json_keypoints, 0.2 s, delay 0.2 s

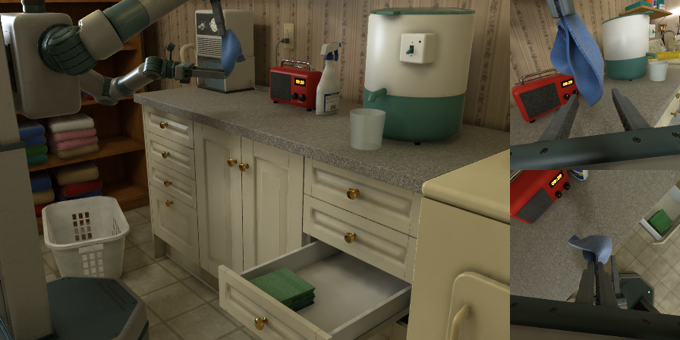R 678 -88 743, 12 -17 -98, -82 -57 0, 5. L 662 -106 596, 74 -67 -9, -67 -74 0, 66. Camera -418 -1630 853, 59 74 -32, 78 -63 -1
{"right": {"points": [663.8, -66.6, 860.7, 688.5, -80.4, 743.4, 668.3, -94.6, 743.4]}, "left": {"points": [573.9, -25.7, 605.9, 633.6, -137.8, 595.7, 691.2, -74.4, 595.5]}}

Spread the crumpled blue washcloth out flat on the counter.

{"right": {"points": [663.8, -66.5, 860.7, 686.5, -81.8, 743.5, 670.1, -93.2, 743.5]}, "left": {"points": [575.6, -26.5, 605.9, 635.4, -138.6, 595.6, 693.0, -75.2, 595.5]}}
